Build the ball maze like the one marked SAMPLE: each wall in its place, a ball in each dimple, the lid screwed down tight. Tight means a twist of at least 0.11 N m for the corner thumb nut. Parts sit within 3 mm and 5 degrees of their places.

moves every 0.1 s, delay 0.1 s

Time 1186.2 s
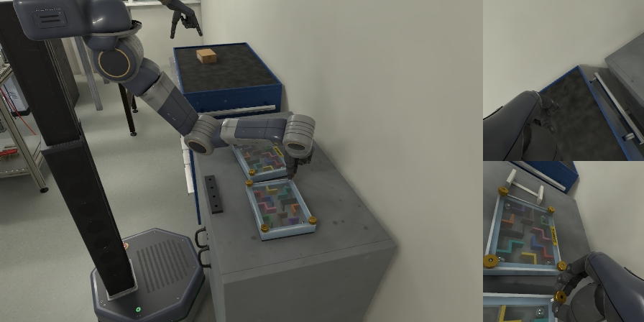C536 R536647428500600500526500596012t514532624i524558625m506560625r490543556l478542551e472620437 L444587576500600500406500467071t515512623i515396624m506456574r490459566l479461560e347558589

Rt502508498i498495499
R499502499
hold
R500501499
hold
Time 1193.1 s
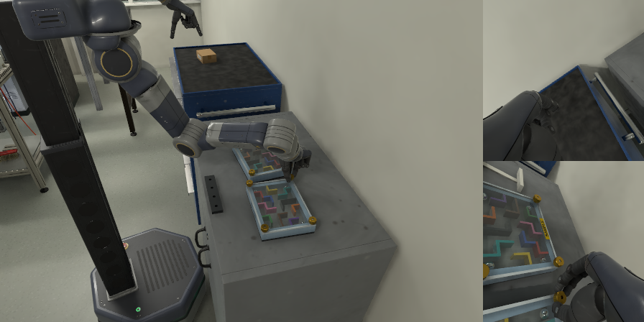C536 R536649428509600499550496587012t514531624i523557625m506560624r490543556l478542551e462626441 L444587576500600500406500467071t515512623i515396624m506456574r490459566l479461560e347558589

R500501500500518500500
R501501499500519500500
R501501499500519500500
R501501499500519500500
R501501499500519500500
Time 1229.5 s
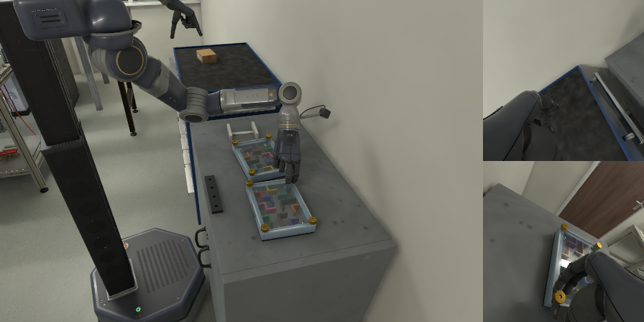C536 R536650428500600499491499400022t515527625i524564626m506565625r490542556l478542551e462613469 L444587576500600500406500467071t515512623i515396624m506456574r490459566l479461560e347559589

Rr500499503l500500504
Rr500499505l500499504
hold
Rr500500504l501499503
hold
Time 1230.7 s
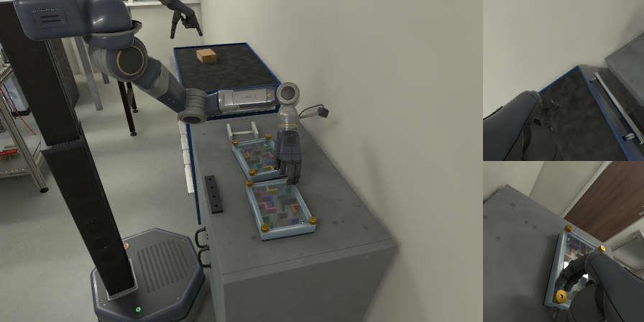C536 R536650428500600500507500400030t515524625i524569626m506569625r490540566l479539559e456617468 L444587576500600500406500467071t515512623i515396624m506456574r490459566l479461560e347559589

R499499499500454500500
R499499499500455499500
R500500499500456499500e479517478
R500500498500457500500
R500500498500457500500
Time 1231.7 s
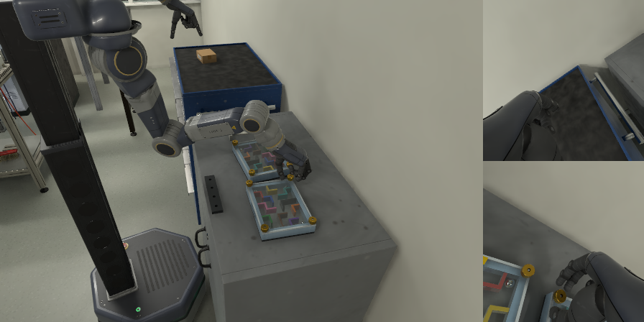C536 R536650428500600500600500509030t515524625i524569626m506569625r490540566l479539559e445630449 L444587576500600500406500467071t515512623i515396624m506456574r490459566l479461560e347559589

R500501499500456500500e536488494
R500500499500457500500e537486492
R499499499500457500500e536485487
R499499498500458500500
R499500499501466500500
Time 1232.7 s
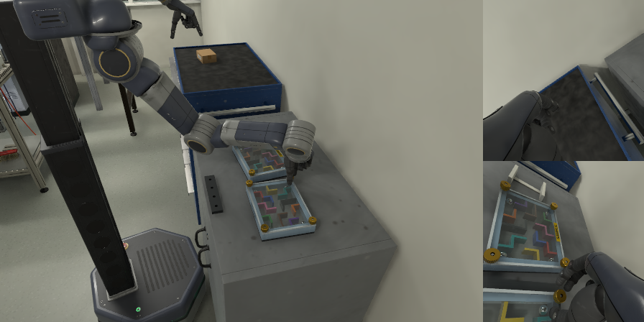C536 R536650428500600500526500597030t515524625i524569626m506569625r490540566l479539559e472620438 L444587576500600500406500467071t515512623i515396624m506456574r490459566l479461560e347559589

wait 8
Rt500502500i500498500
Rt500506500i500494500m501496501
Ri500494500
Rt500505500i500494500m500495500
Rt500505500i500494500m500494500
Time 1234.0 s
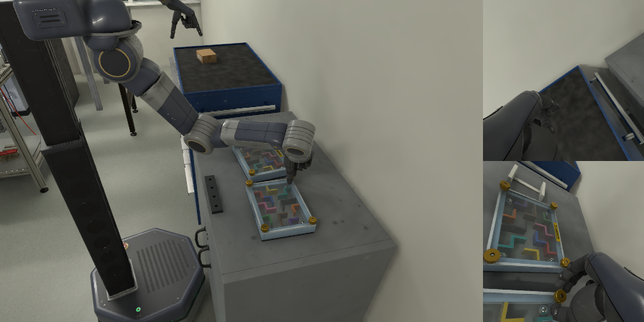C536 R536650428500600500526500597020t515529625i524564626m507566626r490540566l479539559e472620438 L444587576500600500406500467071t515512623i515396624m506456574r490459566l479461560e347558589

Rt500504500i500494500m500494500
Rt500500499i500493500m500495500
Rt500503499i500497499m500498499
Rt501509498i499496498m500497498r500500499l500500499
Rt501515496i498494497m499495497r500500497l500500497
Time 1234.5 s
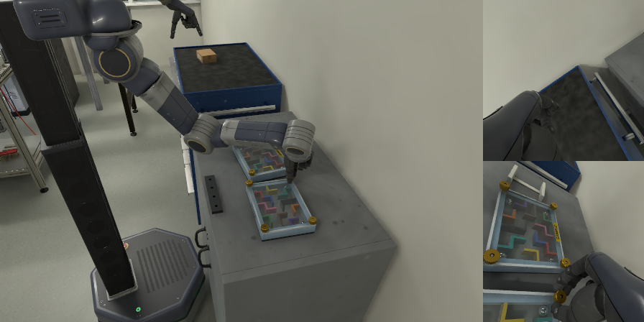C536 R536650428500600500526500597014t515530624i524559626m507561626r490540566l479539559e472620438 L444587576500600500406500467071t515512623i515396624m506456574r490459566l479461560e347558589

Rt501512497i499495498m499496498l501500497
Rr500500497
Ri499494498r500500497l501501498
Rm500495498l500500498
Rr500500497l500500498
Rt502511497r500501497l500500498
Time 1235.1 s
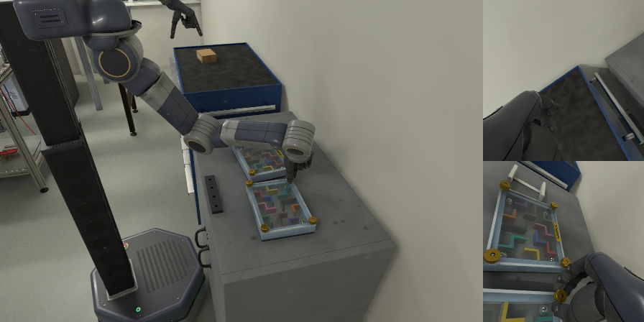C536 R536650428500600500526500597012t515532624i524559626m506560625r490540561l479540555e471620438 L444587576500600500406500467071t515512623i515396624m506456574r490459566l479461560e347558589

Rt502512497i498493498l500501498
Rr500501498l500501498
R500499500r500501498
R500499501t501512496l500501499
Rt501513496r500501499l500501499
Rt501515495i498492497m500495498r500501499
Rr500501499
Rt502515495
hold
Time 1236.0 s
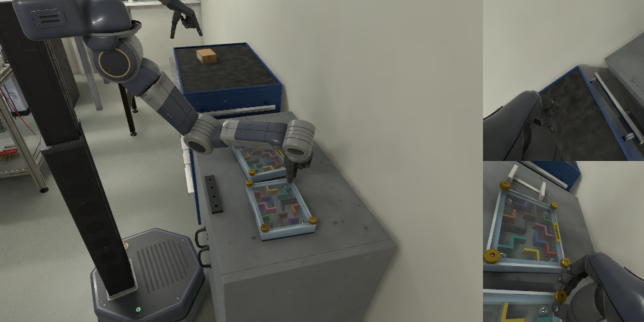C536 R536650428500600500526500597012t515532624i524558626m506560625r490542556l478542551e472620438 L444587576500600500406500467071t515512623i515396624m506456574r490459566l479461560e347558589

hold
R500499500500505500500
R500499500500512500500
R500499500500519500500
R500499500500524499500
R499499500500526499500
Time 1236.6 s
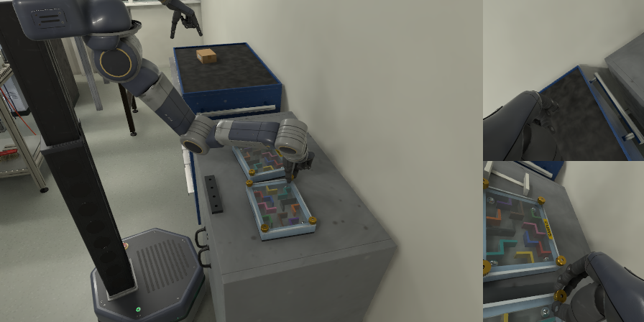C536 R536650428499600500546501589012t515532624i524559626m506560625r490542556l478542551e468622440 L444587576500600500406500467071t515512623i515396624m506456574r490459566l479461560e347558589

R500499500500526500500e481508513
R500499500500526500500e481507512
R500499500500526499500e479508509
R500499499500526499500e479507507
R500499499500526500500t502514496i499494498
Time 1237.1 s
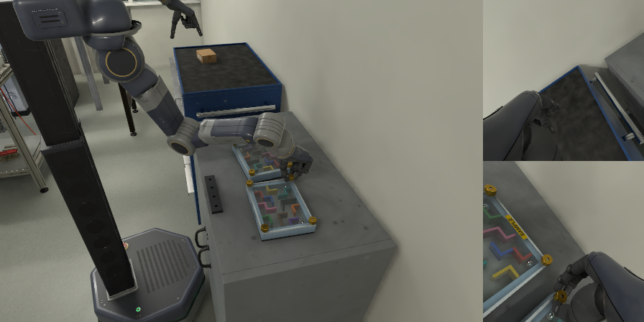C536 R536650428500600500583500556012t514532624i524558625m506560625r490542556l478542551e457627446 L444587576500600500406500467071t515512623i515396624m506456574r490459566l479461560e347558589

R500499499500526500500t502515496i499493498
R499499499500526500500t501510497i499495498m500496498
R499499499500526500500
R500499499500525500500t502510497
R499499498500525500500
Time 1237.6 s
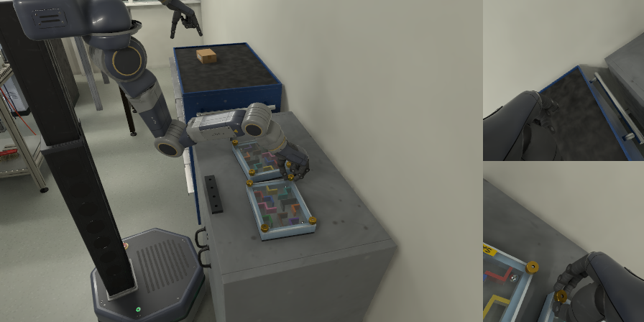C536 R536650428500600500599500510012t514532624i524558625m506561625r490542556l478542551e447630448 L444587576500600500406500467071t515512623i515396624m506456574r490459566l479461560e347558589

R499499498500526500500e491500508
R499499498500526500500e494498511
R499499499500526500500e497497512
R499499499500526500500e500496513
R499499499500526500500
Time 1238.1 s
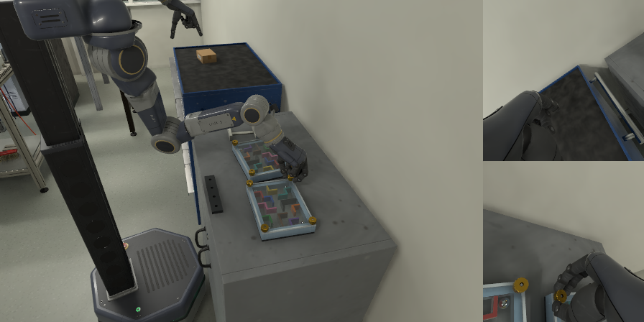C536 R536650428500600500593500462012t515533624i524559625m506561625r490542556l478542551e442630452 L444587576500600500406500467071t515512623i515396624m506456574r490459566l479461560e347558589

R499499499500526500500
R499499499500526500500
R499499499500526500500
R498499499500526501500
R498499499500526501500
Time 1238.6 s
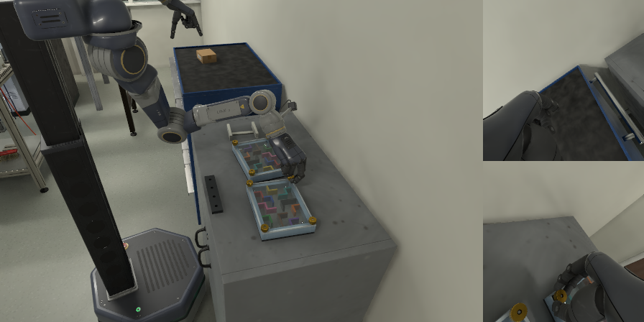C536 R536650428500600500564500423012t515533624i524559625m506561625r490542556l478542551e445626460 L444587576500600500406500467071t515512623i515396624m506456574r490459566l479461560e347559589

R499499499500526500500
R499499498500526500500
R498499498500526500500
R499499498500525500500
R499499499500524500500e521482510
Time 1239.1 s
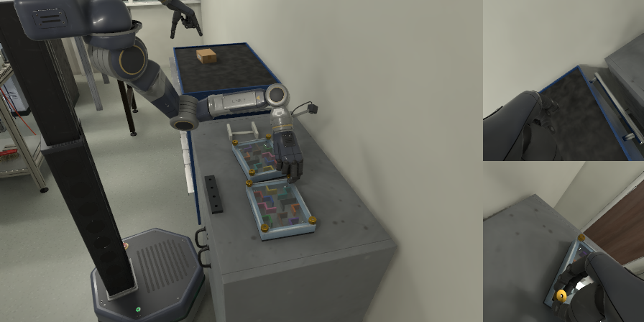C536 R536650428500600500515500401012t515533624i524559625m506561625r490542556l478542551e456617468 L444587576500600500406500467071t515512623i515396624m506456574r490459566l479461560e347559589

R499499499500520500500
R499499499500515500500
R499499499500508500500
hold
hold
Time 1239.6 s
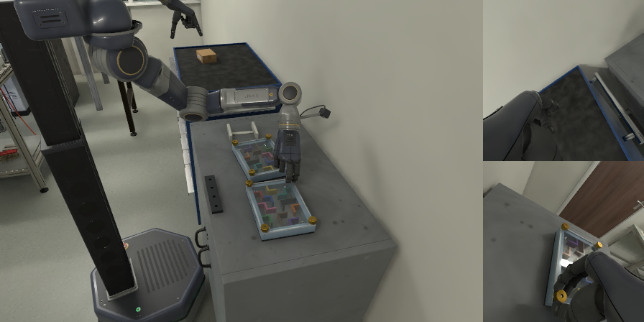C536 R536650428500600500491500400012t515533624i524559625m506561625r490542556l478542551e462612470 L444587576500600500406500467071t515512623i515396624m506456574r490459566l479461560e347559589

hold
Rt501511497i498493498
Rt501513496i498492498m500494498
Rt501511497i498493498m500495499
Rt501512496m500495498
Rt501513496i499492497m500494498
Rt501514496m500494497
hold
Rt501510497i498494498m500496498
Rt501509497
Rt500505499i499497499m500498499
Rt500501500i501500500m500499500
Rt500499500i501501500m500501500
Rt500498500i500503500m500503500
Rt500496500i500504500m500504500
Rt500492500i500510500m500508500r500499502l500499502
Rt500494500i499508500m500506500r500499504l500499503
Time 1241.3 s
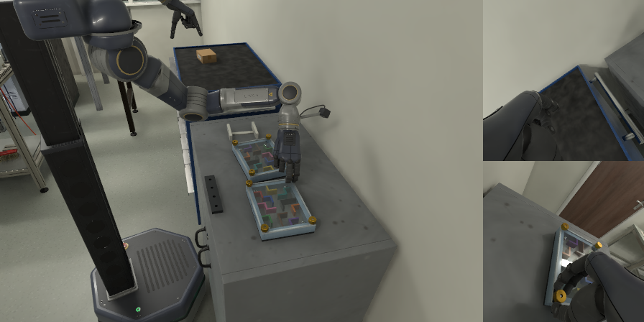C536 R536650428500600500491500400020t515529625i525563626m506564625r490542556l478542551e462612470 L444587576500600500406500467071t515512623i515396624m506456574r490459566l479461560e347559589

Rt500497500r500497505l501497504
Rr500499506l501499505
hold
Rr500501503l500500503
Rr500500502
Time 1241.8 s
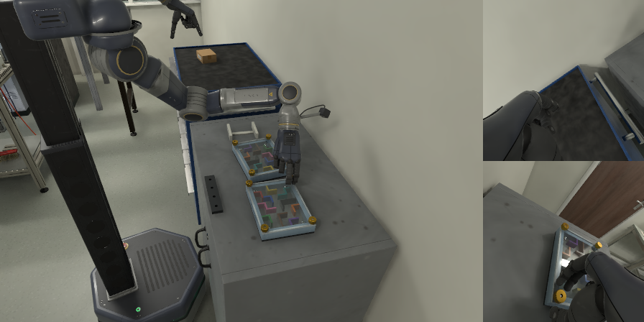C536 R536650428500600500491500400030t515524625i524570626m506569625r490541564l479539558e462612470 L444587576500600500406500467071t515512623i515396624m506456574r490459566l479461560e347559589

Rr500500502l500500502
hold
hold
hold
hold
R499500498
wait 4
R500500499500494500500
R499500499500486500500
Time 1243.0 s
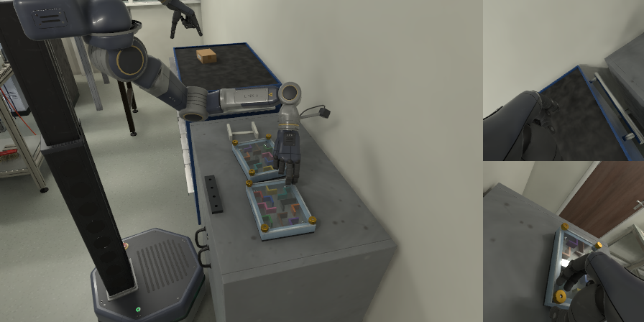C536 R536650428500600500493500400030t515524625i524570626m506569625r490541566l479539560e462612470 L444587576500600500406500467071t515512623i515396624m506456574r490459566l479461560e347559589

R499500499500471500500
R499500499501457500500
R499500498500453500500
R499499498500455500500
R500500499500457500500
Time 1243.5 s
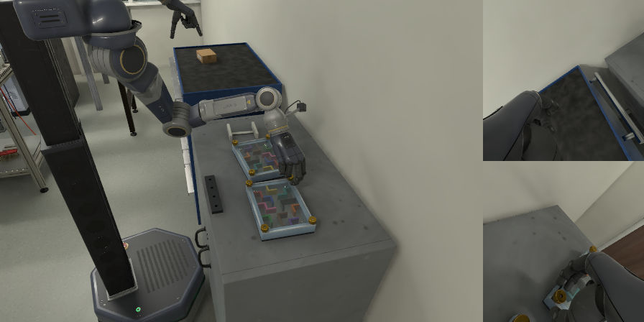C536 R536650428500600500563500422030t515524625i524570626m506569625r490541566l479539560e446625461 L444587576500600500406500467071t515512623i515396624m506456574r490459566l479461560e347559589

R500500499500457500500e486513478
R500500498500457500500e493510480
R499500498501457500500
R499501499501457500500
R499501499501457500500
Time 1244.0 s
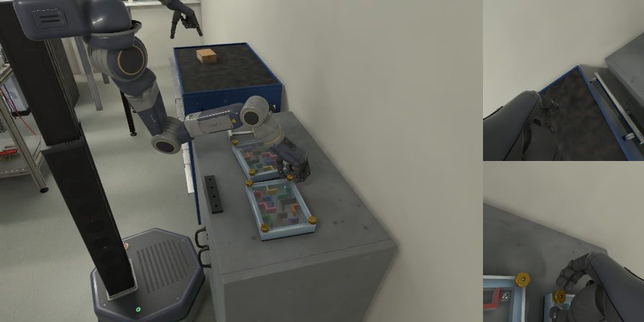C536 R536650428500600499600500493030t515524625i524570626m506569625r490541566l479539560e444630450 L444587576500600500406500467071t515512623i515396624m506456574r490459566l479461560e347559589

R499501499501457500500
R500500499501456500500
R500499499501456500500e537488494
R499499498501457500500e538486491
R499500498500457500500e537485486
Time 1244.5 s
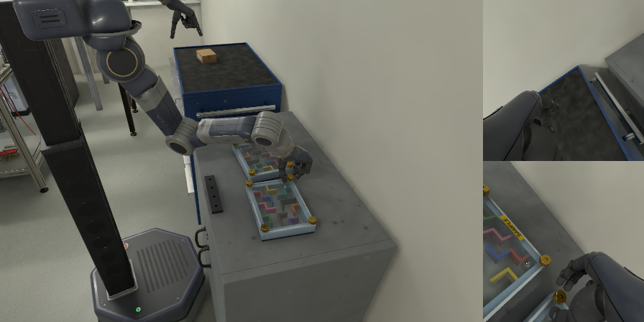C536 R536650428500600500573500569030t515524625i524570626m506569625r490541566l479539560e460626446 L444587576500600500406500467071t515512623i515396624m506456574r490459566l479461560e347559589

R500500498500458500500
R500499499500466500500
R499499499500476500500
R498499499500487500500
R499499499
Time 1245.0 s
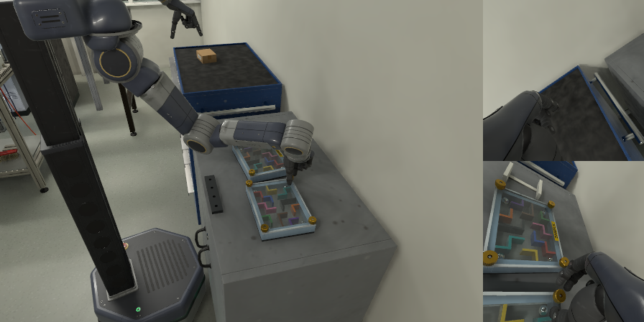C536 R536650428500600500527500596030t515524625i524570626m506569625r490541566l479539560e471620439 L445587576500600500406500467071t515512623i515396624m506456574r490459566l479461560e347559589

hold
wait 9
Rt500502500i500498500m500499500
Rt500506500i500494500m500495500
Ri500494500
Rt500505500i500493500m500495500
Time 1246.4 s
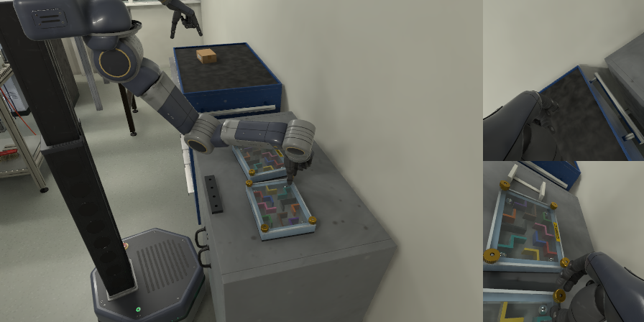C536 R536650428500600500526500597023t515528625i524566626m506567625r490541566l479539560e472620439 L444587576500600500406500467071t515512623i515396624m506456574r490459566l479461560e347559589

Rt500505500i500493500m500495500
Rt500505500i500493500m500495500
Rt500501500i500498500m500495500
Ri499499499m500495500
Rt501505498i499494498m500499499
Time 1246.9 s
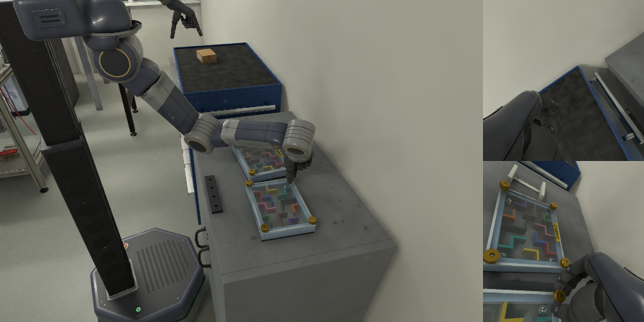C536 R536650428500600500526500597014t515531625i524561626m506559626r490541566l479539560e472620439 L444587576500600500406500467071t515512623i515396624m506456574r490459566l479461560e347559589

Rt501511497i499492498m500497498r500500498l500500498
Rt501514496i499491497m500496497r500500497
Ri498492498l501500497
Rt501512497r500500497
Rr500500497l501501498
Ri499491497l500500498
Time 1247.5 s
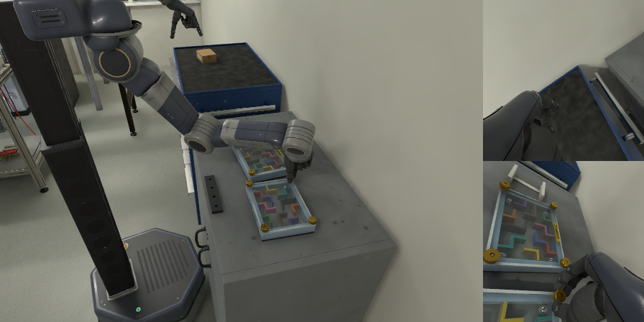C536 R536650428500600500526500597012t515533625i524560627m506560625r490541562l479540556e472620439 L444587576500600500406500467071t515512623i515396624m506456574r490459566l479461560e347559589

R499500499500504500500r500500497l500500498
R499500499500510500500
R499500499500517500500r500501497l500501498
R499500499500523500500
R499500500500525500500
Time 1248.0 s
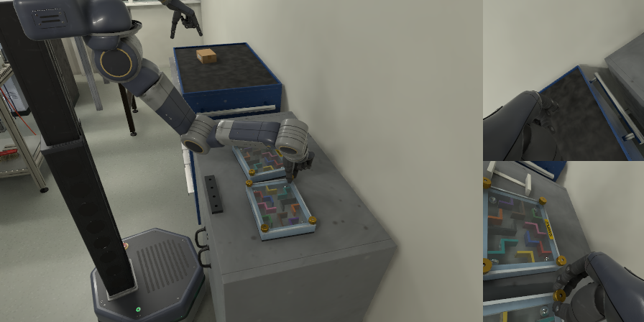C536 R536650428500600500549500587011t513533624i525559626m506560625r490541558l479541553e467623442 L444587576500600500406500467071t515512623i515396624m506456574r490459566l479461560e347559589

R499500500500526500500t504512497r499501498l500501498
R499500499500526499500e481507512
R499499499500525499500
R500499500500525500500
R500500500500526500500
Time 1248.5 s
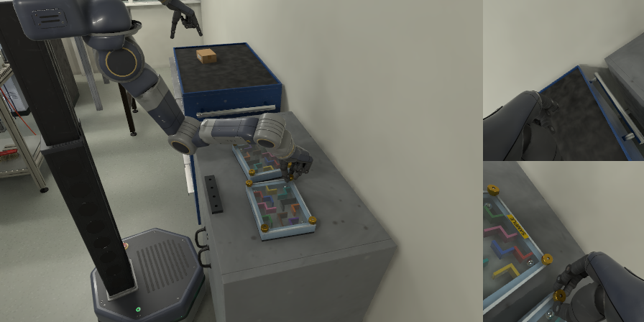C536 R536650428500600500581500558011t513533625i525558626m506559625r490542556l478542551e458626446 L444587576500600500406500467071t515512623i515396624m506456574r490459566l479461560e347558589

R499500499500526500500t505513496r500501500
R500500499500526500500t505515495i497492497m500495498
R500500499500526500500t505512497m500496499
R500499499500526499500t505513496
R500500499500525500500t504512497m500497499
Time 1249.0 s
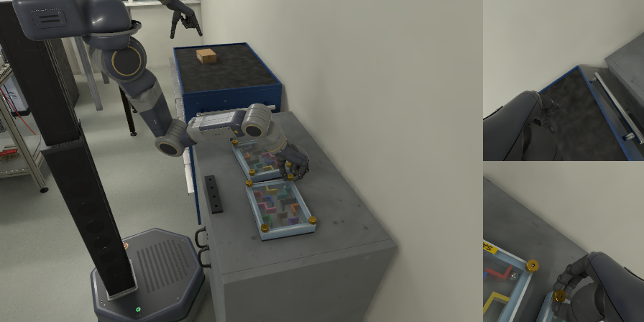C536 R536650428500600500600500507011t515532625i524559626m506559625r490543556l478542551e445630449 L444587576500600500406500467071t515512623i515396624m506456574r490459566l479461560e347558589

R500500500500525500500t504514496e491499509
R500500500500526500500t503515495i498491497m500496498
R500500500500526500500t504517495i498490497
R500500499500526500500m500495498
R500500499500526500500
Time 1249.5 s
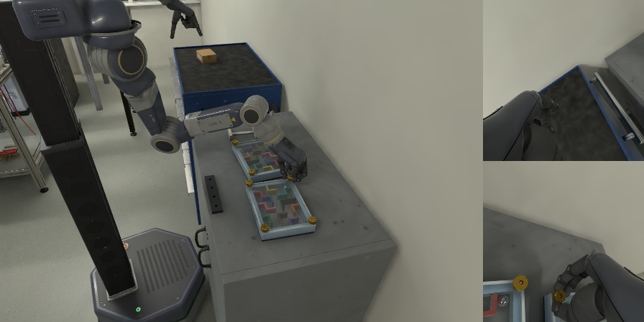C536 R536650428500600500593500464011t515532625i524559626m506558625r490543556l478542551e442630453 L444587576500600500406500467071t515512623i515396624m506456574r490459566l479461560e347558589

R500500499500526500500
R500500500500526500500m500496498
R501500500500526501500
R501500499501526501500
R500500499501526500500
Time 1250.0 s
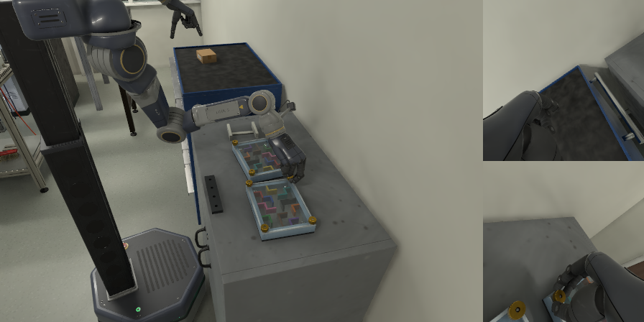C536 R536650428500600500565500424011t514532625i524558626m506558625r490543556l478542551e445626460 L444587576500600500406500467071t515512623i515396624m506456574r490459566l479461560e347558589

R500500499500526500500
R500500499500526501500e518484516
R500500499500526501500e520482515
R500500499500526500500
R501500499500526500500
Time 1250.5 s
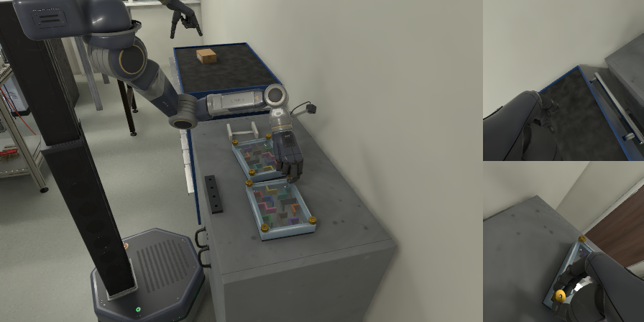C536 R536650428500600499522499402011t515532625i524558626m506559625r490543556l478542551e453618468 L444587576500600500406500467071t515512623i515396624m506456574r490459566l479461560e347558589

R501500499501522500500
R500500499501516500500
R500500499501509501500
hold
hold
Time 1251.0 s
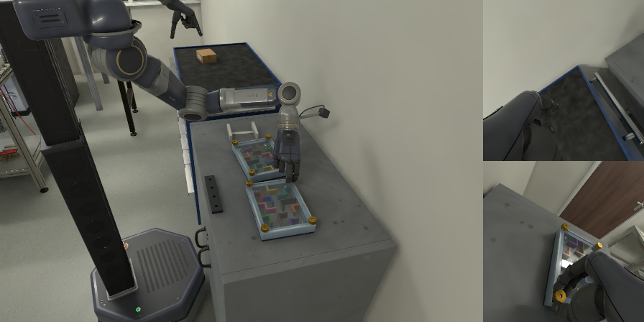C536 R536650428500600499492499400011t514533625i524558626m506559625r490543556l478542551e462612471 L444587576500600500406500467071t515512623i515396624m506456574r490459566l479461560e347558589

hold
hold
hold
Rt505515495
Rt505517494
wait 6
Rt504511497i498493498m500496499
Rt501503500i500498500m500499500
Rt500499500i500501500m500501500
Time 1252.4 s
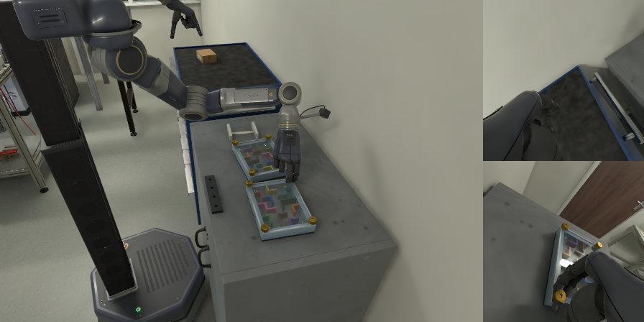C536 R536650428500600500492500400013t514532625i525560627m506560625r490543556l478542551e462612470 L444587576500600500406500467071t515512623i515396624m506456574r490459566l479461560e347558589

Rt500498500i500502500m500502500
Rt500497499i499504499m500504499
Rt501495499i500507499m500505499r500500501l500500501
Rt501493500i500510499m500509500r500499502l500500503
Rt501495500i500507499m500506500r500498506l500499503
Ri499503500m500503501r500499504l501498505
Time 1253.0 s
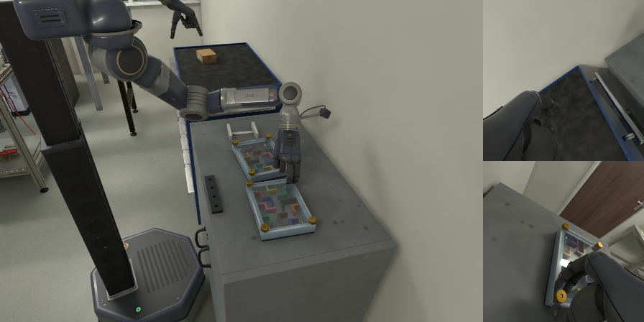C536 R536650428500600500492500400028t515525624i524569626m506568625r490542558l478541553e462612470 L444587576500600500406500467071t515512623i515396624m506456574r490459566l479461560e347558589

Rl500499503
Ri500499500r500500502l500500503
Ri500499500l500500502
Rr500500502
Rr500500502
Rr500500502l500500501
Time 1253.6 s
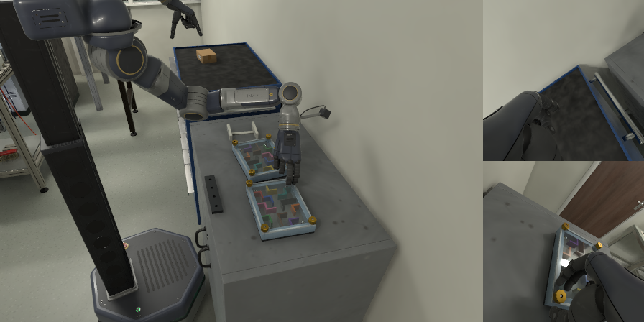C536 R536650428500600500492500400030t515524624i524569626m506570626r490541564l478540558e462612470 L444587576500600500406500467071t515512623i515396624m506456574r490459566l479461560e347558589

Rr500500502
hold
R500500498500498500500r500499501l501499501
R500500498500493500500
R499500499500483500500
R499500500500466500500
R498500500500455500500
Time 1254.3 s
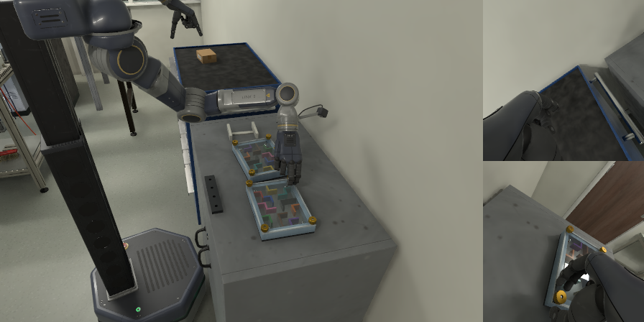C536 R536650428499600500512500401030t515524624i524569626m506569626r490540566l479539560e455617468 L445587576500600500406500467071t515512623i515396624m506456574r490459566l479461560e347558589

R498499499500454499500e469523483
R499499498501456500500
R500500498500456500500
R500500498500457500500
R499500498501457500500
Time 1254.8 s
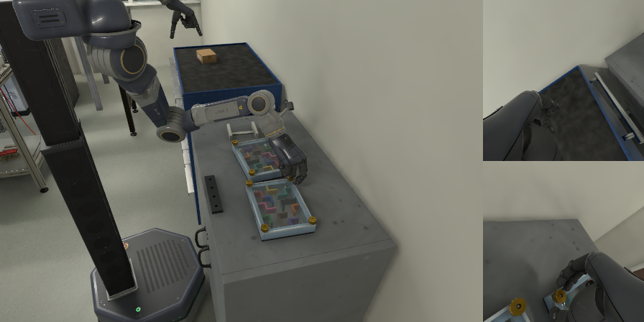C536 R536650428500600499583500444030t515524624i524569626m506569626r490540566l479539560e443628457 L444587576500600500406500467071t515512623i515396624m506456574r490459566l479461560e347558589

R499500499501457500500
R499500499500457500500
R499500499501456500500
R499501499501456500500
R500500499501457500500e533491494
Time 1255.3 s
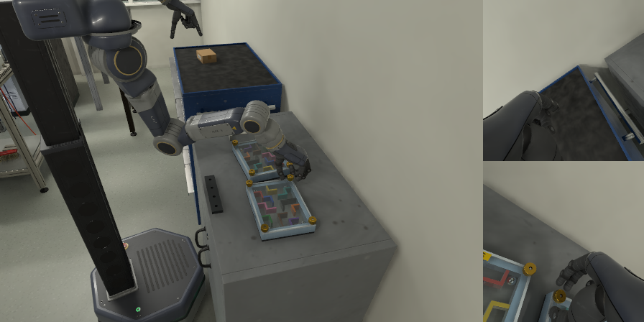C536 R536650428500600499599500515030t515524624i524569626m506569626r490540566l479539560e447630449 L444587576500600500406500467071t515512623i515396624m506456574r490459566l479461560e347559589

R500500499501457500500e537488493
R500500499501456500500e538486488
R500500498500457500500e536485484
R499499498500460500500e531485484
R499499498500469500500
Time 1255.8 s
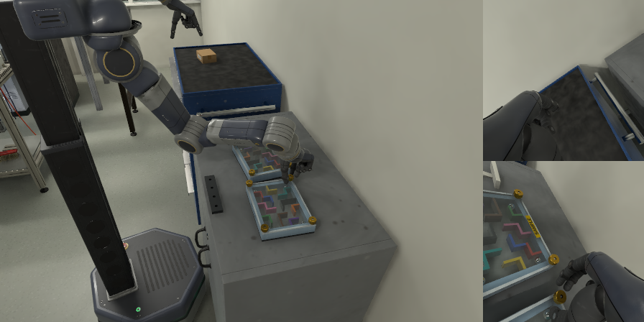C536 R536650428500600500556500583030t515524624i524569626m506569626r490540566l479539560e465623443 L444587576500600500406500467071t515512623i515396624m506456574r490459566l479461560e347559589

R499499498500479500500
R499499499500490500500
hold
hold
hold
hold
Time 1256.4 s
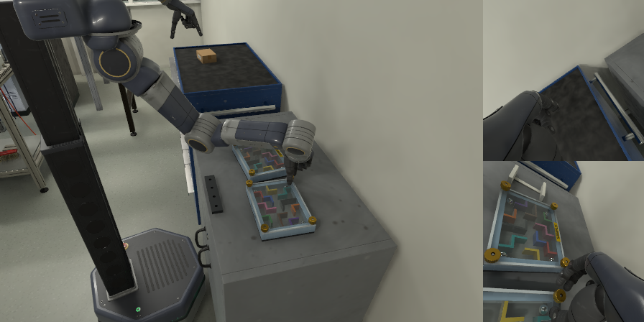C536 R536650428500600500526500597030t515524624i524569626m506569626r490540566l479539560e472620439 L444587576500600500406500467071t515512623i515396624m506456574r490459566l479461560e347558589

hold
R499500500
hold
hold
R500499500
hold
hold
R499500499
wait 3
Rt500501500i500498500m500498500
Rt500504500i500495500m500494500
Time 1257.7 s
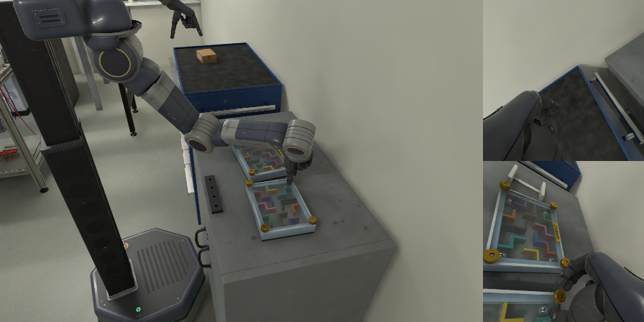C536 R536650428500600500526500597030t515524624i524569626m506569626r490540566l479539560e472620439 L444587576500600500406500467071t515512623i515396624m506456574r490459566l479461560e347558589

Ri500494500
Rt500504500i500494500m500494500
Rt500504500i500494500m500494500
Ri500494500m500494500
Rt500504500i500494499m500494499
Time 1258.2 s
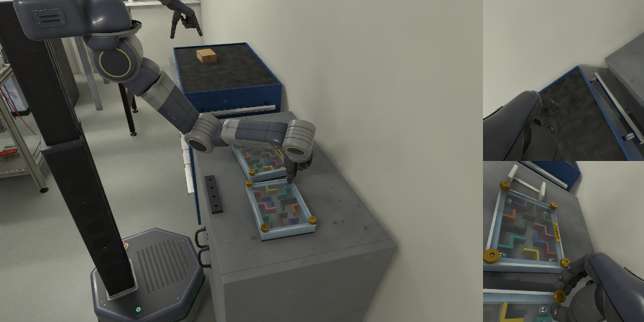C536 R536650428500600500526500597015t515530624i524560626m506560626r490540566l479539560e472620439 L444587576500600500406500467071t515512623i515396624m506456574r490459566l479461560e347558589

Rt499500500i500498499m500498499
Rt500506498i499496498m500497498r500500499l500500499
Rt501512496i498494498m499495497r500500497l500500497
Rt501514496i498493498m499493497l501500497
Rr500500497
Ri499492497m500493497r500500497l501501497
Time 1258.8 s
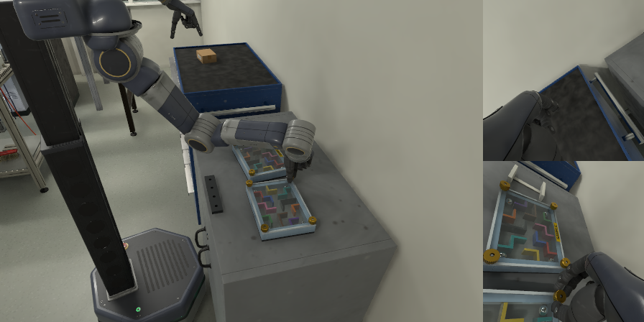C536 R536650428500600500526500597012t515532624i524559626m506559625r490540563l479539557e472620439 L444587576500600500406500467071t515512623i515396624m506456574r490459566l479461560e347558589

hold
Rr500500497l500500498
Rt500509498i499494499m500494498r500501497l500500498
Rt500508498i499495499m500495498l500500498
Rr500501498l500501498
R499499499r500501498
